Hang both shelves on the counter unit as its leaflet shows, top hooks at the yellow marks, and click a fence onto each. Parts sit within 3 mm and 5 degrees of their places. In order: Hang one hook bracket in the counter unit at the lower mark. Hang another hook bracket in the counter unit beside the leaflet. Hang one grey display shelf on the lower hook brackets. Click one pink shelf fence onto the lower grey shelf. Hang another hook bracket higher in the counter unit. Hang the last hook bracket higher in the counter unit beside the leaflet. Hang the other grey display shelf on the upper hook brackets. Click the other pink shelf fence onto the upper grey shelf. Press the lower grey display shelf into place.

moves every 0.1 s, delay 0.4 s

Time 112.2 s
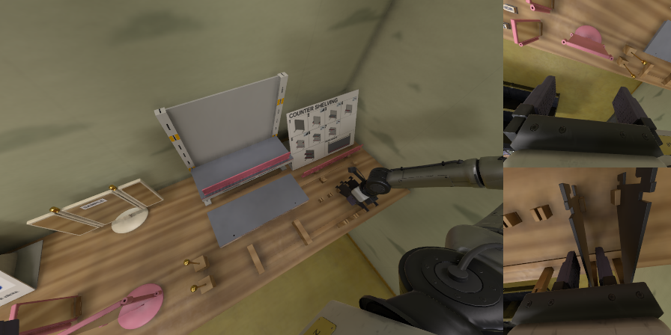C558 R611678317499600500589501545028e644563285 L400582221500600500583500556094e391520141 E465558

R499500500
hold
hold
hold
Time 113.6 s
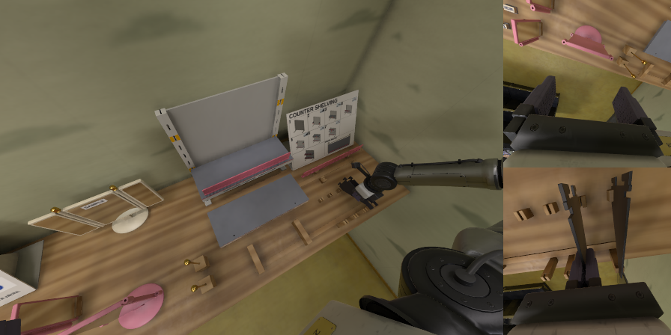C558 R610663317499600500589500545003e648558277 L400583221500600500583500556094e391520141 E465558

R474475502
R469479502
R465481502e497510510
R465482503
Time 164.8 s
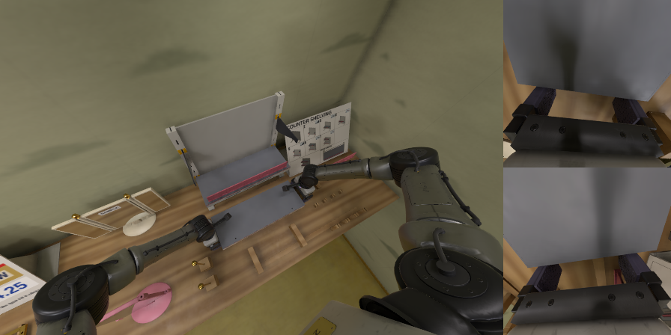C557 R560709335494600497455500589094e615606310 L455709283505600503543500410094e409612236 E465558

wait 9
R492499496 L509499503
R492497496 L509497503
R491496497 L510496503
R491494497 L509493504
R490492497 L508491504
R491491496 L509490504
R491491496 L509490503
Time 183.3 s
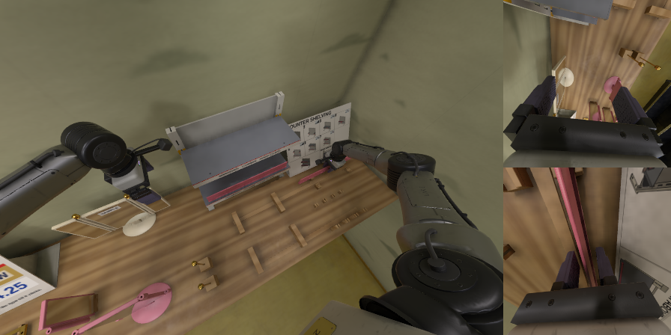C557 R607707372500600499454501589030e614611309 L426612301505600504544501410094e390563225 E465558

hold
hold
hold
hold
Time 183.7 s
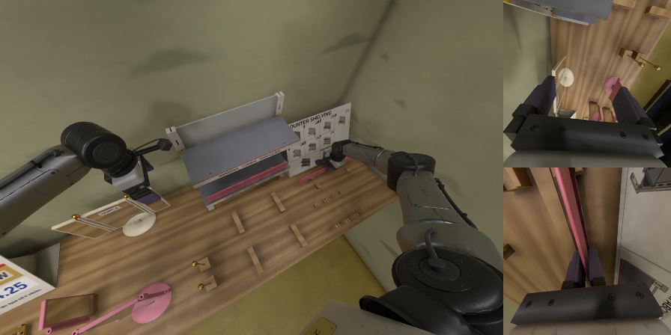C557 R607707372500600499455501589004e614611309 L426612301505600504544501410094e390563225 E465558

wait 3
R500494500
R500487500
R501478500
R500472499
R497467498
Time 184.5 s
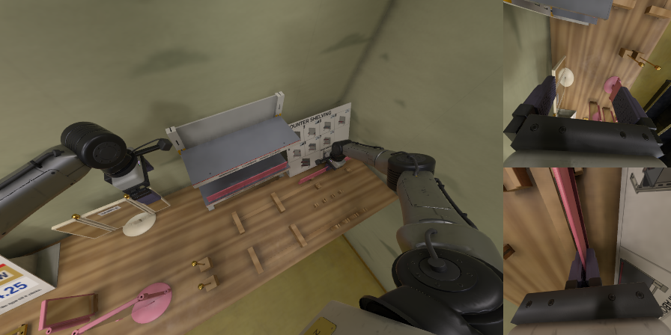C557 R607706372499600499455501589003e615610309 L426612301505600504544501410094e390563225 E465558

R494465496500500501500
R489465495
R486467494
R483468492
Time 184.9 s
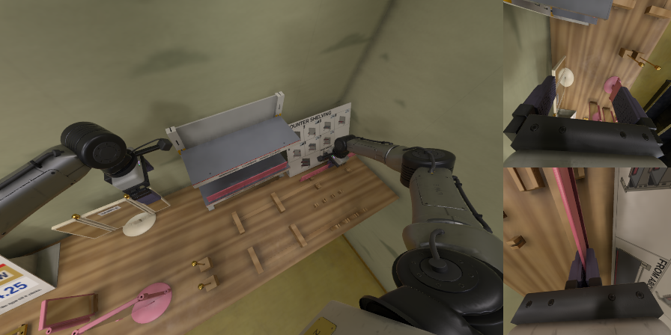C557 R606695371500600499455501589003e621601307 L426612301505600504544501410094e390563225 E465558

R481468491
R481468491
R481469491
R482470491
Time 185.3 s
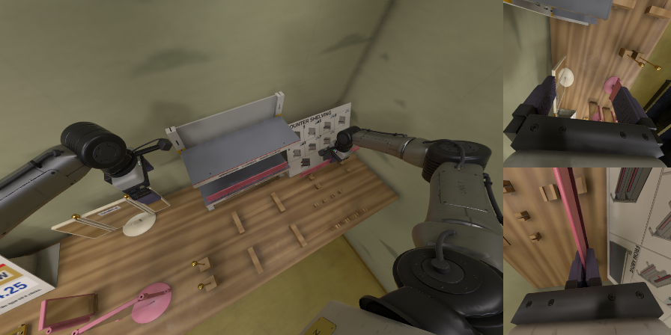C557 R600680368499600500455500589003e628591305 L426612301505600504544501410094e390563225 E465558

R482470491500500501500
R482470491
R483470491
R483470491500500500500
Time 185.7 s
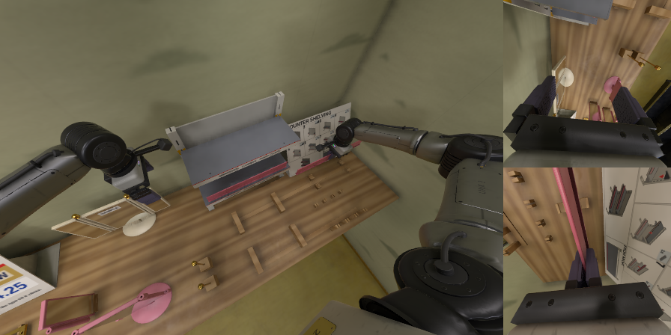C557 R592667364499600500455500589003e631584303 L426612301505600504544501410094e390563226 E465558

R482469491
R481469492
R482469493
R482469493
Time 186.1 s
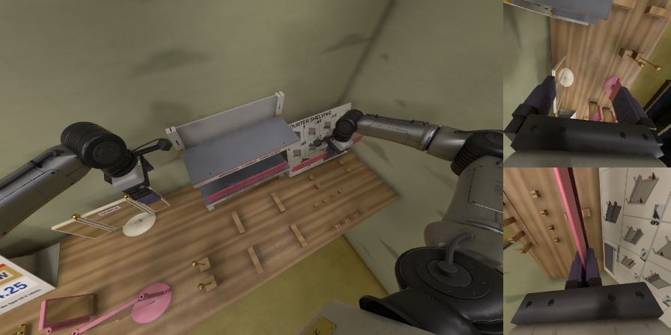C557 R585653360499600500455499589003e634580301 L426612301505600504544501410094e390563225 E465558

R482468492
R482468492
R482468492
R482470492
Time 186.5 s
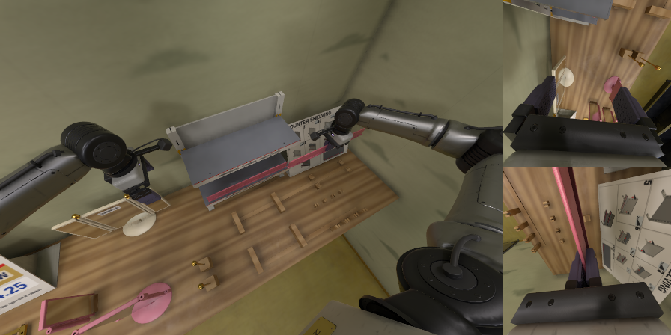C557 R577640357499600500455499589003e634577301 L426612301505600504544501410094e390563226 E465558

R480472491
R477477491500500501500
R474484491
R471490491e486506514
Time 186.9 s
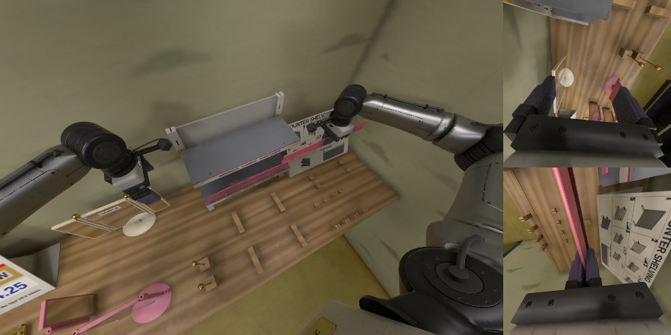C557 R569626353499600500455499589003e633577302 L426612301505600504544501410094e390563226 E465558

R468494491
R465496492
R463499492
R463500493
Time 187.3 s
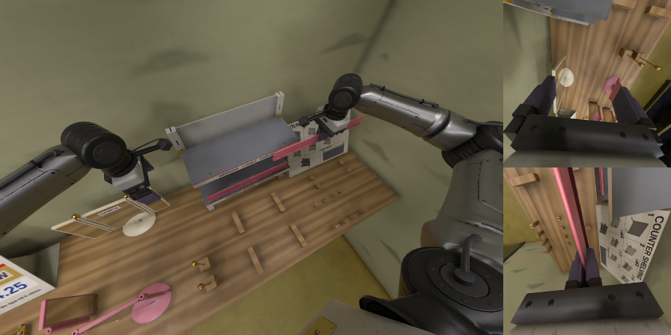C557 R558619349498600500455499589003e628580307 L426612301505600504544501410094e390563226 E465558

R463499493
R464498493
R464498492
R465499490
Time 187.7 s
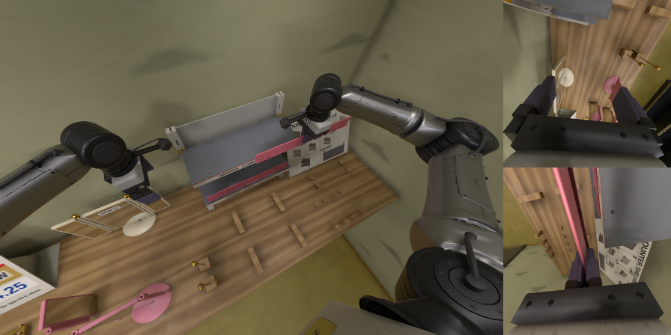C557 R542617346498600500455499589003e618585315 L426612301505600504544501410094e390563226 E465558

R465499490
R464500491
R464500491e467503512
R464499491e469495512
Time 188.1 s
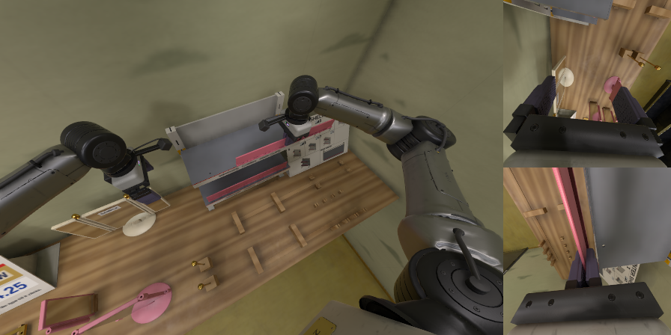C557 R525617342498600500455499589003e605589322 L426612301505600504544501410094e390563226 E465558

R465499491
R467502492
R471505492
R478506494e480501503
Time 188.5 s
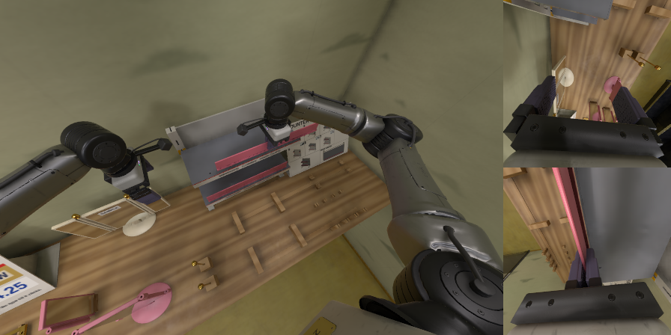C557 R511617339498600500455499589003e591590327 L426612301505600504544501410094e390563226 E465558

R486506496
R493504498
hold
hold
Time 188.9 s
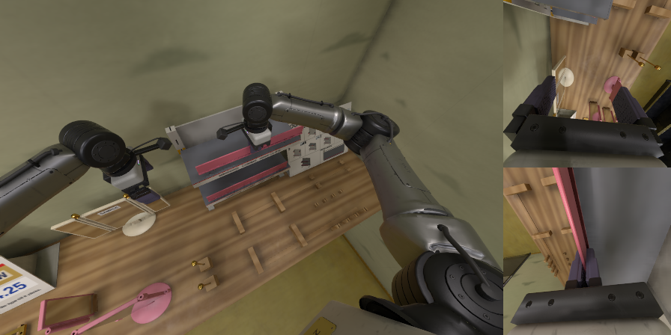C557 R498618335498600500455499589003e579591330 L426611301505600504544501410094e390562225 E465558

hold
hold
hold
R499500501
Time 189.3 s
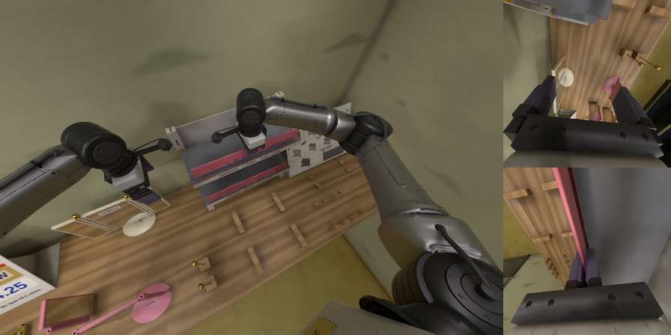C557 R497620335498600500455499589003e578592330 L426612301505600504544501410094e390563226 E465558

R499501502501500499500
R499502502
R499501501
R499501501
R499500501
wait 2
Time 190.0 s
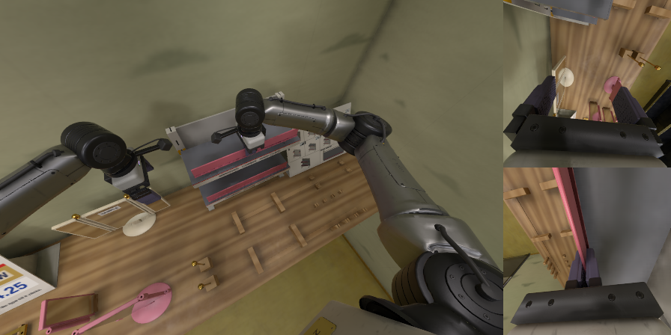C557 R496620336499600501455498589003e577592330 L426612301505600504544501410094e390563225 E465558

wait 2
R500500500
R500502500
R500503500
R500504500
R500504501
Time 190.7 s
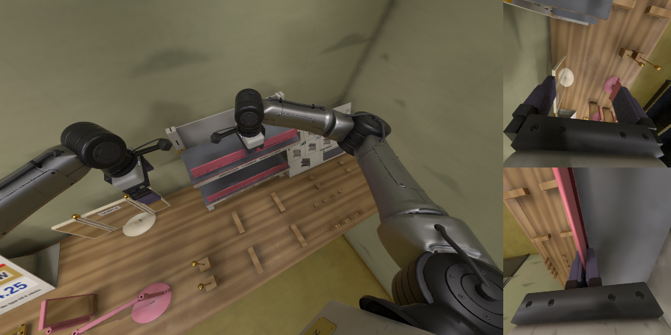C557 R496621336499600501455498589003e577592330 L426612301505600504544501410094e390563225 E465558

R500503501
R500502500
R500503500
R500504500
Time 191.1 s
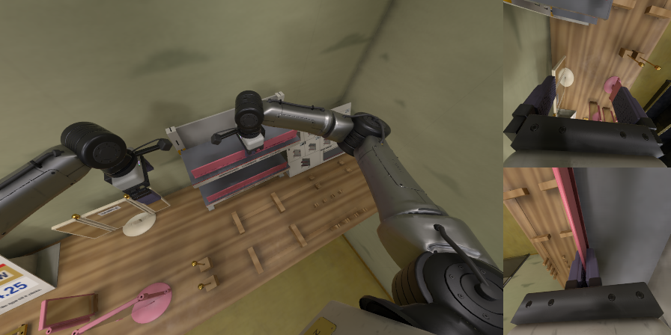C557 R496622336499600501455498589003e577593330 L426612301505600504544501410094e390563226 E465558

R500504500
R500504500
R500504500
R500505500
R500506500
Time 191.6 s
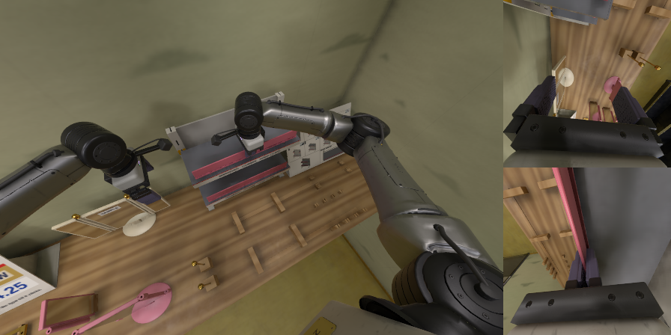C557 R496623336500600502454498589003e576593330 L426612301505600504544501410094e390563225 E465558

R500506500
R500500500500500500500
R500500500499500501500
hold
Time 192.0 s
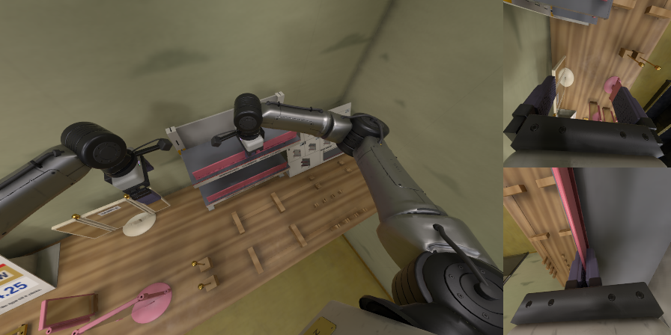C557 R496624336501600503454498589004e576593330 L426612301505600504544501410094e390563225 E465558

hold
hold
hold
R499500499499501502500
hold
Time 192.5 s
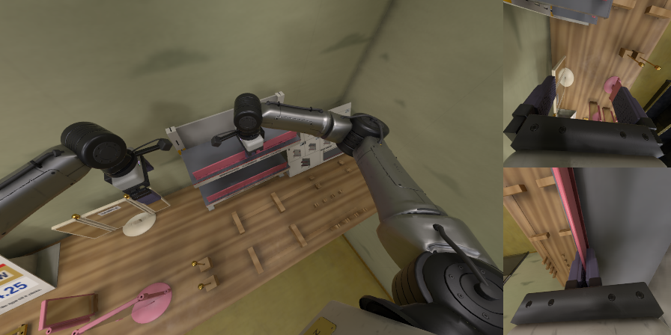C557 R496623336501600502454499589003e576593330 L426612301505600504544501410094e390563225 E465558

R500501499
R500501499499501502500
hold
R500501498
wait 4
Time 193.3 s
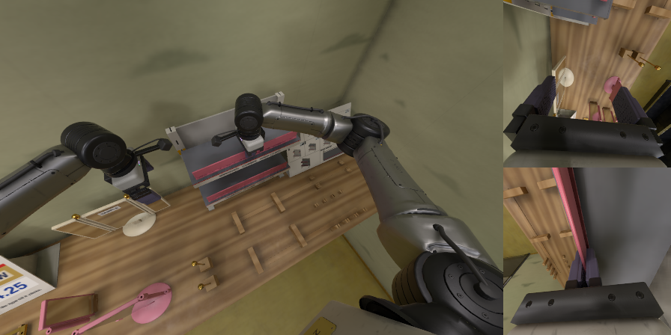C557 R496624335499600501455499589003e577594330 L426612301505600504544501410094e390563225 E465558

R500500500500501500500
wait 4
R499501500
R499502501
R499503501
R500503500
R500502500
hold
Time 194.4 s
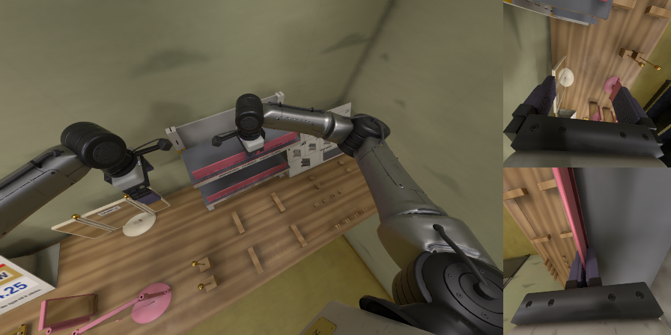C557 R496624335499600501455499590003e577594330 L426612301505600504544501410094e390563225 E465558

R500502500
R500503500
hold
R500503500
